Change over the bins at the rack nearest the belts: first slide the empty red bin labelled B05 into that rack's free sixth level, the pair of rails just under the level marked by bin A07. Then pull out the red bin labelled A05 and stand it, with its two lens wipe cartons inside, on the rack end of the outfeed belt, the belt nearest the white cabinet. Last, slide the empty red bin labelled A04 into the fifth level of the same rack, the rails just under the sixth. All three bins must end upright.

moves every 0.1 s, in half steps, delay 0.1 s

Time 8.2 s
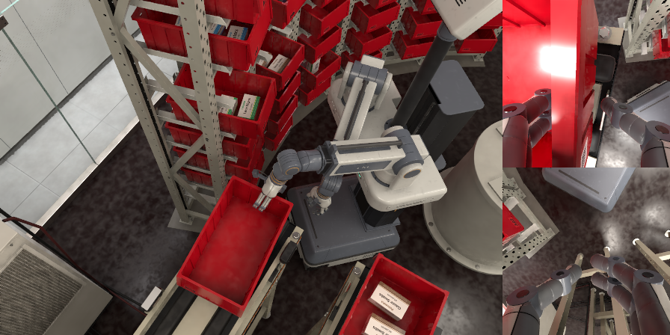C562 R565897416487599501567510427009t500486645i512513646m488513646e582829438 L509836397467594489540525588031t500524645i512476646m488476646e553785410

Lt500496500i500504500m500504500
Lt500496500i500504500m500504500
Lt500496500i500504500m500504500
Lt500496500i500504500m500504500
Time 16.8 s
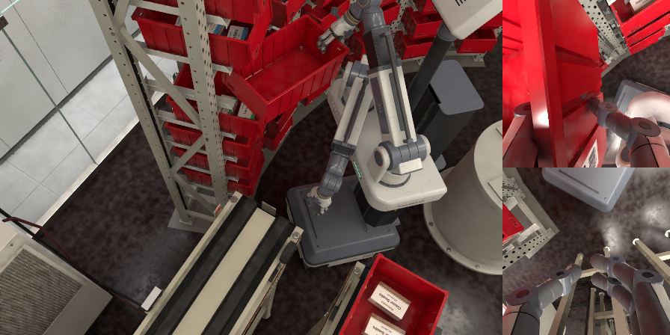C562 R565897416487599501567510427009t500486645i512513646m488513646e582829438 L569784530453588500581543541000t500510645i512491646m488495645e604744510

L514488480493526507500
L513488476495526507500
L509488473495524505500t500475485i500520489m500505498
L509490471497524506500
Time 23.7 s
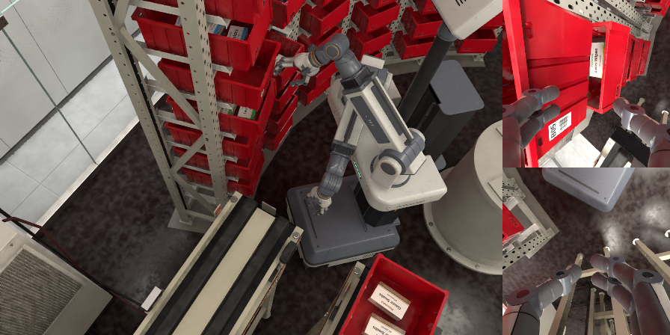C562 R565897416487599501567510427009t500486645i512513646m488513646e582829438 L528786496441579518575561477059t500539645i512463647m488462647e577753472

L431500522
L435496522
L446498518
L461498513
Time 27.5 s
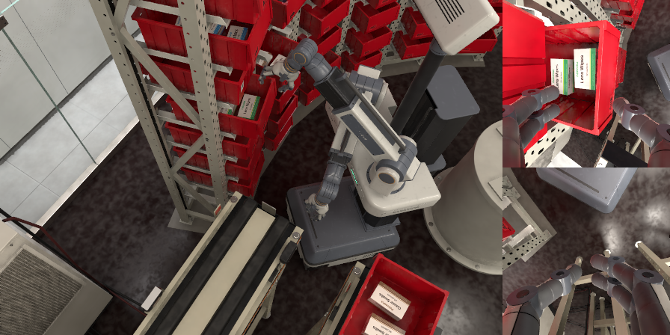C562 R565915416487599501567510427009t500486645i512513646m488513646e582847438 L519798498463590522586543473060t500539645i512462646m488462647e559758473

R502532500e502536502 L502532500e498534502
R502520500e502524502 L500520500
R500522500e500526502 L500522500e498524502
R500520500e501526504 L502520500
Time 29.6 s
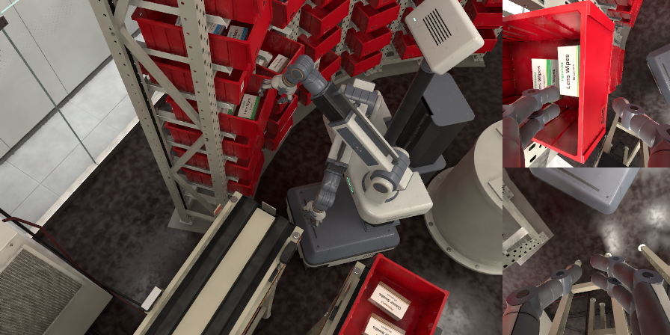C562 R565932416487599501567510427009t500486645i512513646m488513646e582864438 L519817498464591522587541473060t500539645i512462646m488462647e558776474

L491550506498502489500
L488560508498502487500
L488566508496502487500
L491564504496504489500
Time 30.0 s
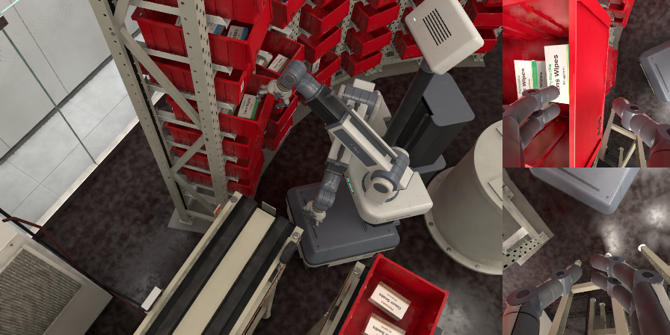C562 R565932416487599501567510427009t500486645i512513646m488513646e582864438 L517828499472594521590533471060t500539645i512462646m488462647e552785476

L495556503496502489500
L498542500498502491500
L498530500
L500514500498500498500
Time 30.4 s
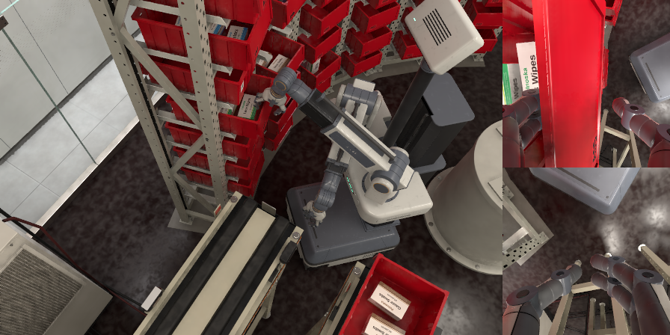C562 R565932416487599501567510427009t500486645i512513646m488513646e582864438 L516840500479596519591526468060t500539645i512462646m488462647e548792477

hold
L500498500
hold
hold
hold
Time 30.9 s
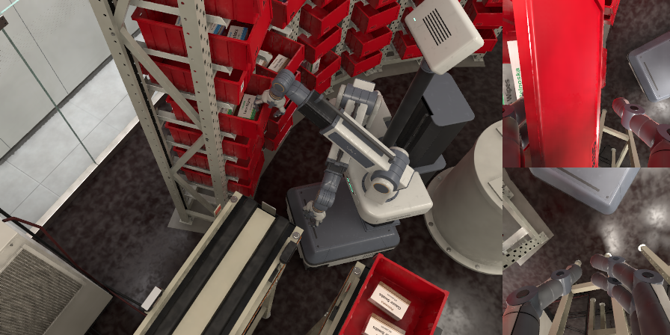C562 R565932416487599501567510427009t500486645i512513646m488513646e582864438 L516841500480596518591525468060t500539645i512462646m488462647e548793477

Lt500495500i500505500m500505500
hold
Lt500495500i500505500m500505500
Lt500495500i500505500m500505500
Lt500495500i500505500m500505500
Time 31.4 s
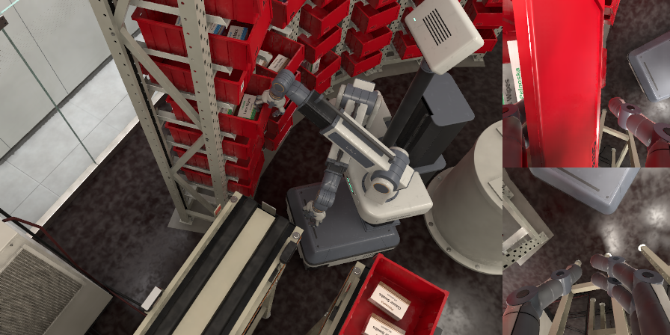C562 R565932416487599501567510427009t500486645i512513646m488513646e582864438 L516841500480596518591525468048t500533645i512468646m488467647e548793477

Lt500495500i500505500m500505500
Lt500495500i500504500m500505500
Lt500495500i500504500m500505500
Lt500495500i500504500m500505500
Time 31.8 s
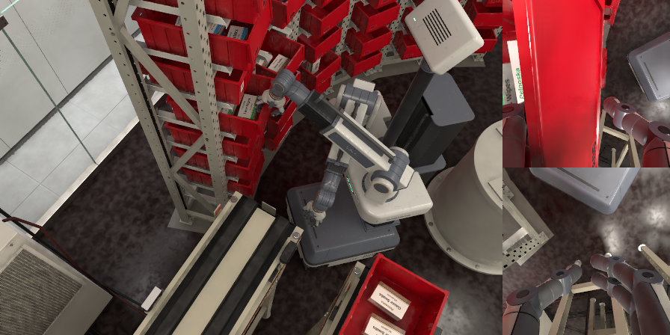C562 R565932416487599501567510427009t500486645i512513646m488513646e582864438 L516841500480596518591525468036t500527645i512473646m488473647e548793477

Lt500495500i500504500m500505500
Lt500495500i500504500m500505500
Lt500495500i500504500m500501500
Lt500496500i500504500m500499500
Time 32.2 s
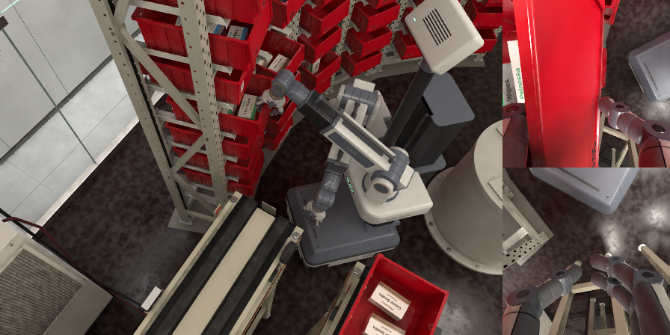C562 R565932416487599501567510427009t500486645i512513646m488513646e582864438 L516841500480596518591525468026t500521645i512477646m488478647e548793477

Lt500501500i500504500
Lt500492497i500504499m500508498
Lt500483493i500510497m500516495
Lt500476489i500515494m500520493
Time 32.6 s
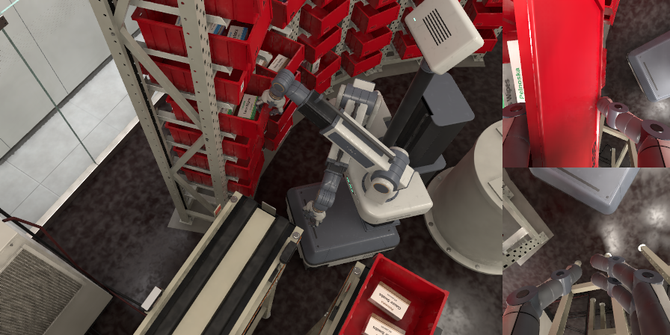C562 R565932416487599501567510427009t500486645i512513646m488513646e582864438 L516841500480596518592525468020t500519645i512481646m488482645e548793477

Li500515494m500514495
L504496499502500502500t500477489i500516494m500515495
L511494496
R502498500 L522490492503500505500
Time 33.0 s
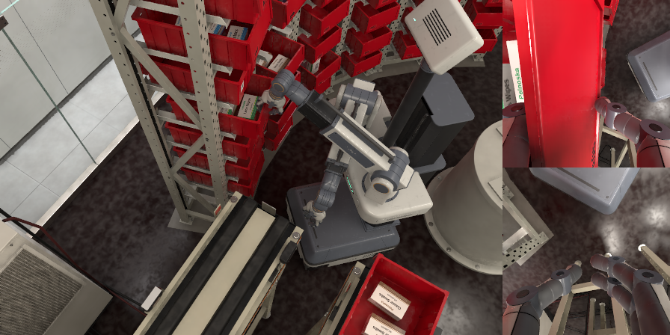C562 R565932416487599501567510427009t500486645i512513646m488513646e582864438 L516841499480596518592525468018t500518644i512482646m488483646e548793477

L534484490503502507500
L543478486504502509500
L548472484504502511500
L548466483506500513500
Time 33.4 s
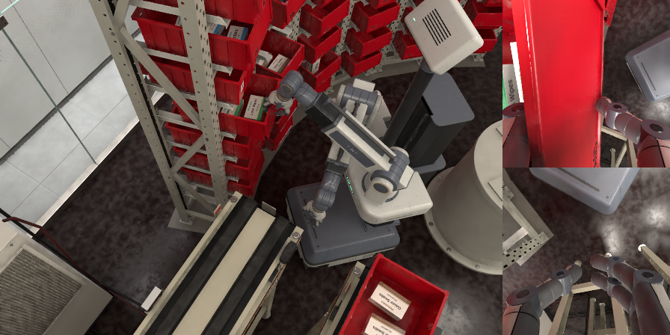C562 R565932416487599501567510427009t500486645i512513646m488513646e582864438 L525838497478596520590527467019t500520645i512483646m488485645e557792473

L543462486505500515500i500514494m500512495
L535470488
L524478492504502511500
L513486494
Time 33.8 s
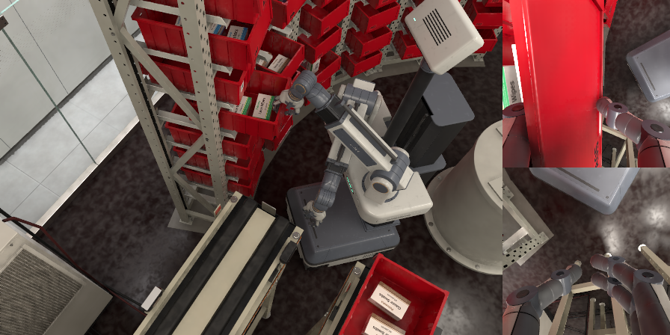C562 R565932416487599501567510427009t500486645i512513646m488513646e582864438 L532833494475594522589531467019t500520645i512483645m488485645e565789470

L507490497
hold
L502492500502500511500
L502494500504500513500
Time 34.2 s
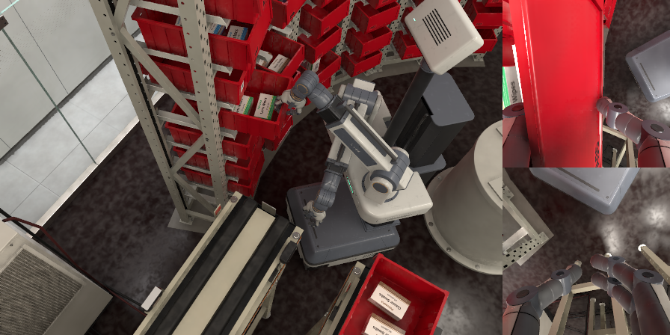C562 R565932416487599501567510427009t500486645i512513646m488513646e582864438 L532833494475594522589531467019t500520645i512483645m488485645e566788469

L502494500504500513500
L502494498504500513500
hold
L502492500
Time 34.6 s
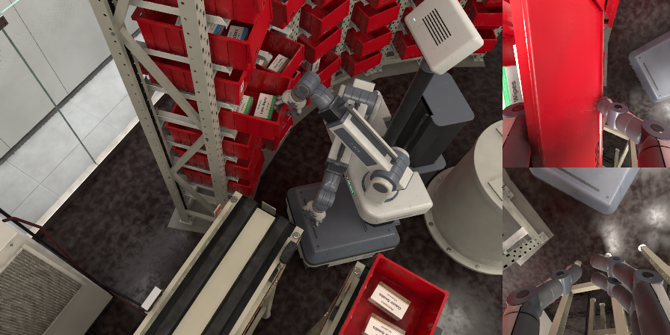C562 R565932416487599501567510427009t500486645i512513646m488513646e582864438 L532833494473594522588534467019t500520645i512483645m488485645e567789469

L508490501
L516490503
L528492503503498507500
L540492503501496504500
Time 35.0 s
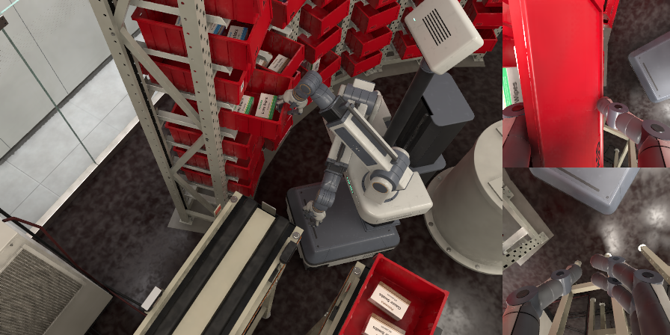C562 R565932416487599501567510427009t500486645i512513646m488513646e582864438 L535832494473594522589533468019t500520645i512483645m488485645e569789469

L553490508501496504500m500510496
L563488512501494504500
L572486519499488504500
L576484528499484506500
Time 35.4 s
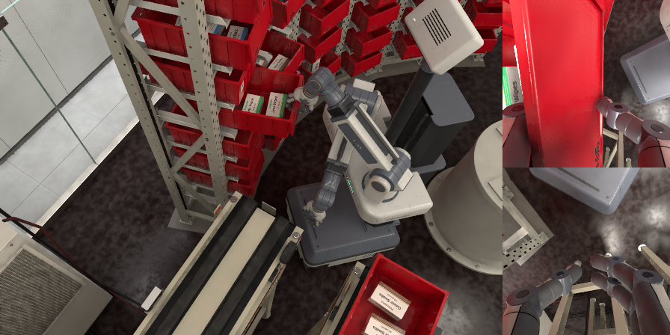C562 R565932416487599501567510427009t500486645i512513646m488513646e582864438 L548831497475595519592530473019t500520645i512483645m488485645e579788473

L574486538500480508500
L568490547500476508500
L559492556500474508500
L546494559500474508500
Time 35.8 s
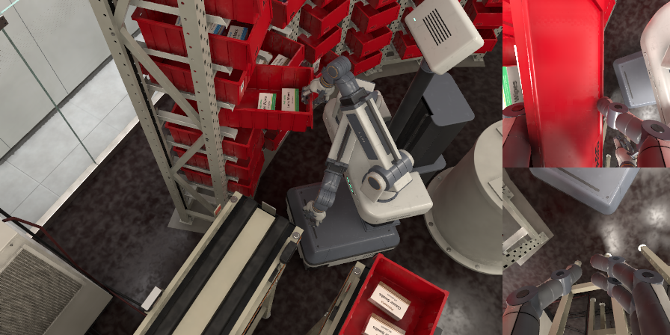C562 R565932416487599501567510427009t500486645i512513646m488513646e582864438 L562830507472595513595529488019t500520645i512483645m488485645e591787483

L535494562502474509500
L525494564502474509500
L517492562502474509500
L511492559502474509500
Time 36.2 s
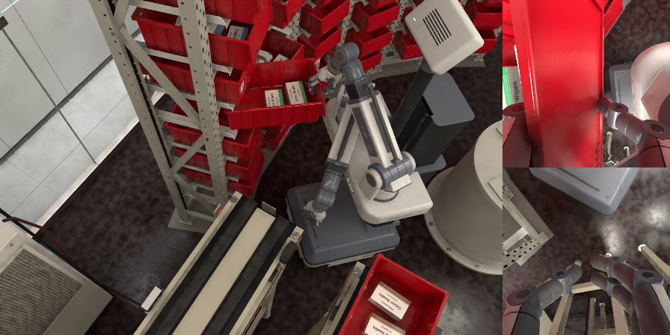C562 R565932416487599501567510427009t500486645i512513646m488513646e582864438 L567830521470595508595529508019t500520645i512483645m488485645e595786497

L506494554502474509500
L501494549502474509500
L496494542502474509500
L497492536500474508500
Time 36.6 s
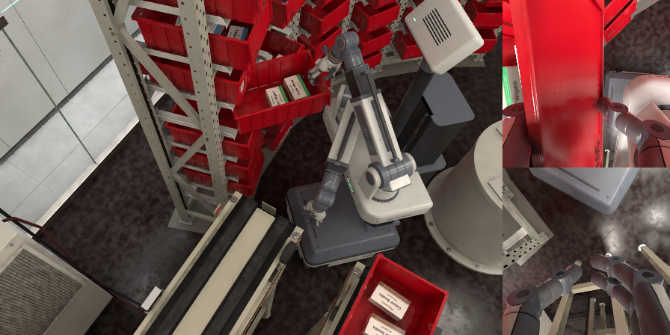C562 R565932416487599501567510427009t500486645i512513646m488513646e582864438 L567830532469595505592529527019t500520645i512483645m488485645e595785509

L496492530500474508500
L495494528499474508500
L496494524499474508500
L495494517497476507500
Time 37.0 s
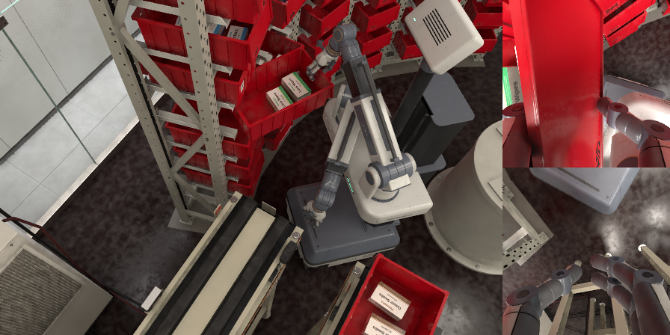C562 R565932416487599501567510427009t500486645i512513646m488513646e582864438 L566830538469595500585528545019t500520645i512483645m488485645e593784518

L496494509497478507500
L497494507496482509500
L497494506496486509500
L497494504495490507500
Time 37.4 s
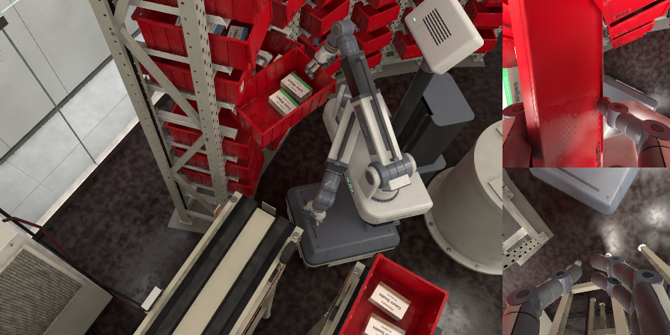C562 R565932416487599501567510427009t500486645i512513646m488513646e582864438 L565830540469595496577528557019t500520645i512483645m488485645e592784522

hold
hold
hold
L502494500493500507500
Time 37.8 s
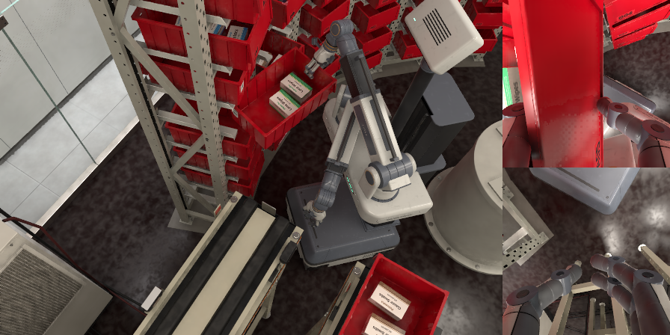C562 R565932416487599501567510427009t500486645i512513646m488513646e582864438 L564830540469595496576528558019t500520645i512483645m488485645e592784522

hold
L500494498495498507500
L499494494495494507500
L498494491495490507500
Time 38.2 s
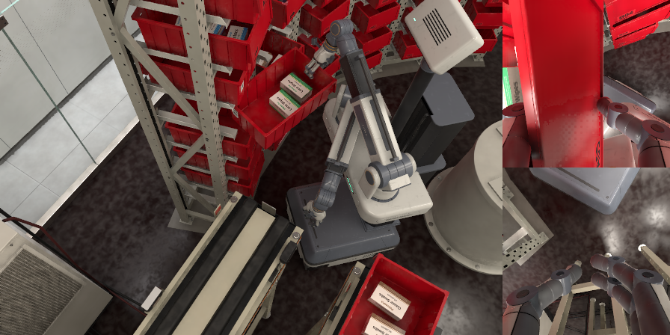C562 R565932416487599501567510427009t500486645i512513646m488513646e582864438 L564830540469595495575528560019t500520645i512483645m488485645e592784522

L496496489497488507500
L494498487497484507500t500474489m500509497
L491498482499480508500
L487498473498478510500
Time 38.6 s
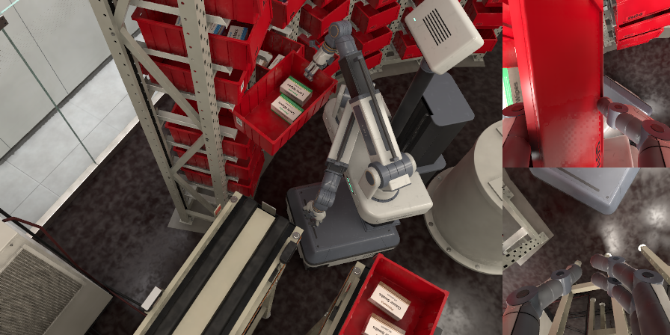C562 R565932416487599501567510427009t500486645i512513646m488513646e582864438 L563831537469595493567527569019t500520645i512483645m488485645e590785521

L479502461496476509500
L470506444494478509500
L464508430493486507500
L459506423489496506500
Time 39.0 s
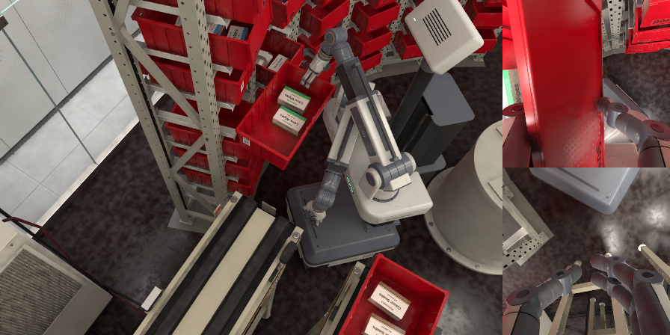C562 R565932416487599501567510427009t500486645i512513646m488513646e582864438 L557834525469594490556527578020t500521645i512482645m488486645e586788512

L457502423485504505500
L455496423483510505500
L456490421480514507500
L458482421482514507500
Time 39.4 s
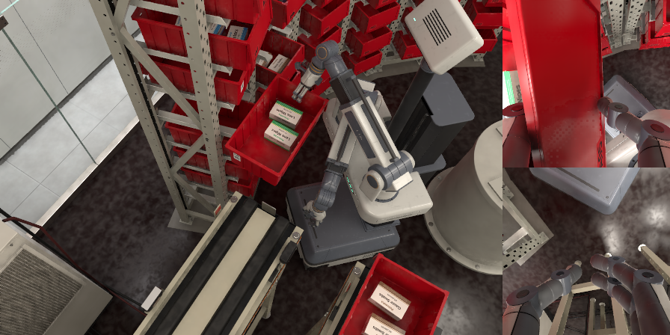C562 R565932416487599501567510427009t500486645i512513646m488513646e582864438 L547834508468594487561531573020t500521645i512482645m488486645e580789499

L459474423482512509500
L462468422484510509500
L464464420484508509500
L466462418486506510500
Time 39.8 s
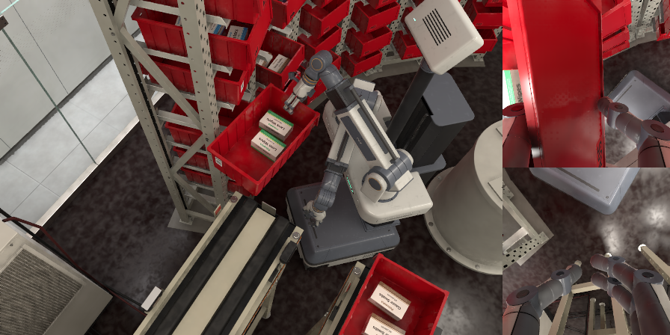C562 R565932416487599501567510427009t500486645i512513646m488513646e582864438 L538829491465592484566537566020t500521645i512482645m488486645e575786485

L466462420486504510500
L464462422
L464464422491502506500
L466470420493502505500
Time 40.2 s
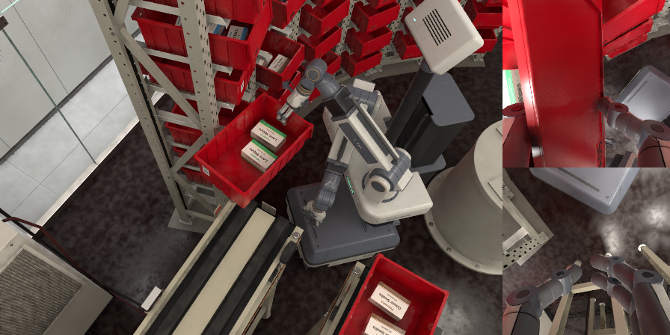C562 R565932416487599501567510427009t500486645i512513646m488513646e582864438 L531822473463591482567539563020t500521645i512482645m488486645e569782472

L468474419493500503500
L471476415493498503500
L473476414495496503500
L477478414495496503500t500473488m500508498
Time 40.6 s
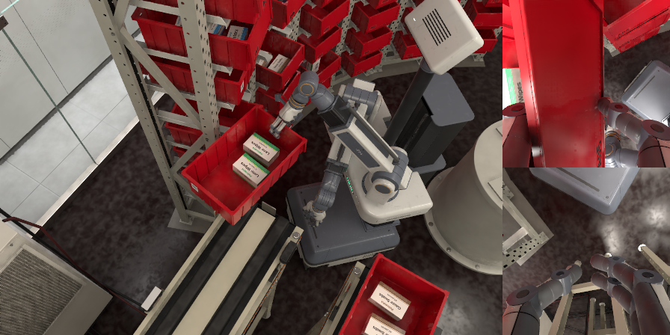C562 R565932416487599501567510427009t500486645i512513646m488513646e582864438 L524819455466593484567536564020t500521645i512483645m488486645e563778457

L479480415495496505500
L482480413493494505500
L486478412493492505500
L490480413493492505500
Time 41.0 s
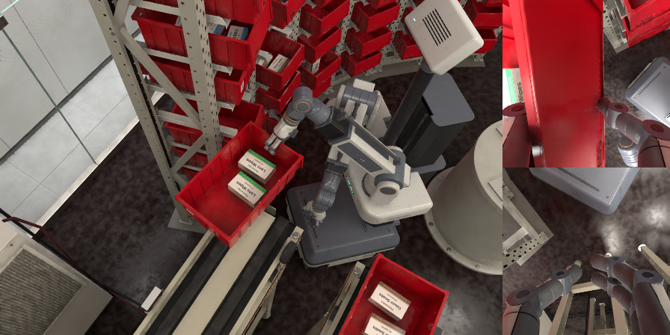C562 R565932416487599501567510427009t500486645i512513646m488513646e582864438 L520816435468593484565534568020t500521645i512483645m488485646e558775442

L492484411493492505500
L493490409493490505500
L492496411493490505500
L489508415491490504500
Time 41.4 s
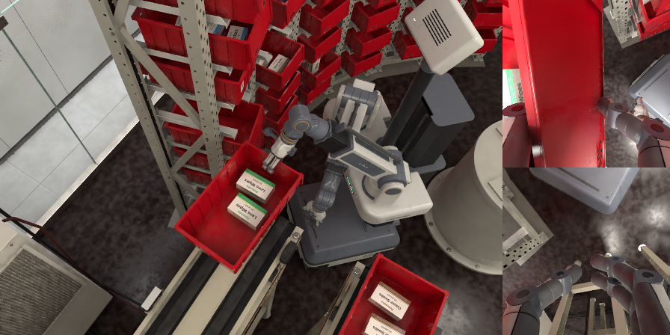C562 R565932416487599501567510427009t500486645i512513646m488513646e582864438 L518815416470594483561533572020t500521645i512483645m488485646e555774427

L487518418491492504500
L487528430491494504500
L486530444493494505500
L485528459
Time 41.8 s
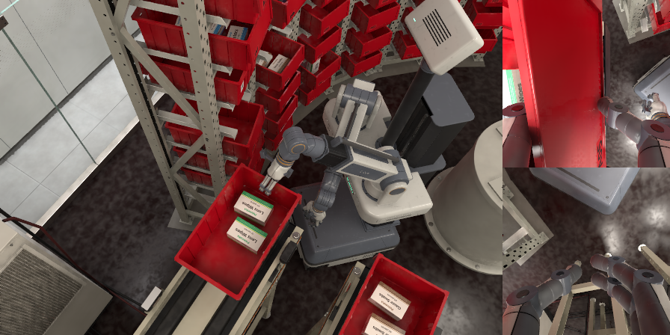C562 R565932416487599501567510427009t500486645i512513646m488513646e582864438 L515822400472594482558532575020t500521645i512482645m488486646e552779415

L488522467491498504500
L492516476
L495508485
L499500494
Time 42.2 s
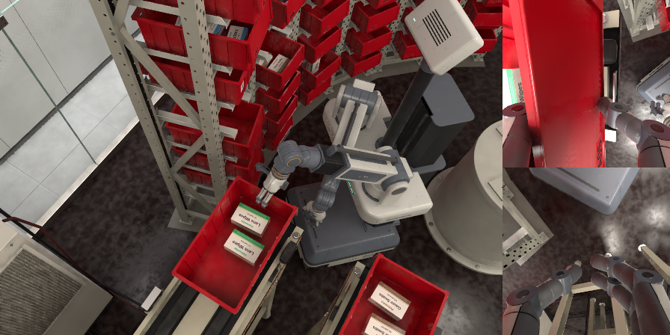C562 R565932416487599501567510427009t500486645i512513646m488513646e582864438 L512827393472594481557532576020t500521645i512483645m488485646e550783410

hold
hold
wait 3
L504490503
hold
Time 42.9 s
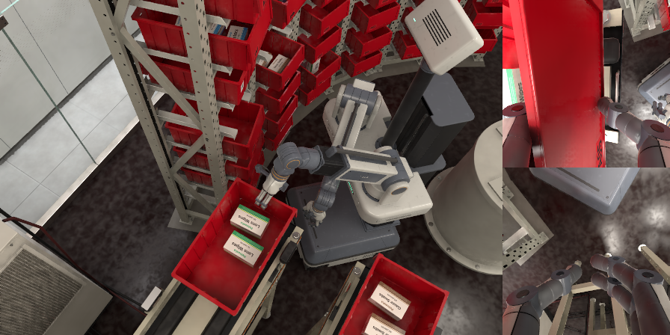C562 R565932416487599501567510427009t500486645i512513646m488513646e582864438 L512827393472594481557532576020t500521645i512483645m488485646e550783410

Lt500473487i500514495
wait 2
L501500504491500504500
L501508504491502504500
L502518502491502504500
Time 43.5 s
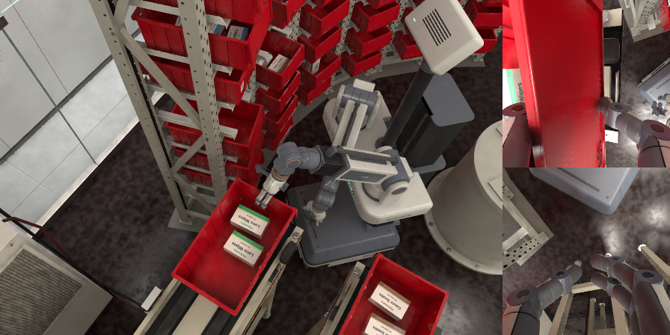C562 R565932416487599501567510427009t500486645i512513646m488513646e582864438 L512828394472594481557532575020t500521645i512482645m488485646e550784410

L500522500491502504500
L502524502491502504500
L504522503
L504516503
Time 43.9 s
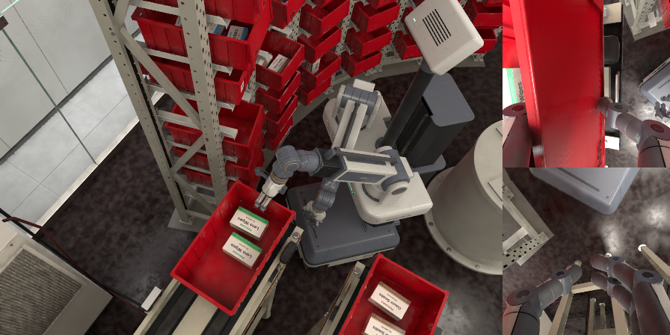C562 R565932416487599501567510427009t500486645i512513646m488513646e582864438 L512834393472594481559532574020t500521645i512483645m488485646e550790410

L504510503
L502502502t500472486
hold
hold
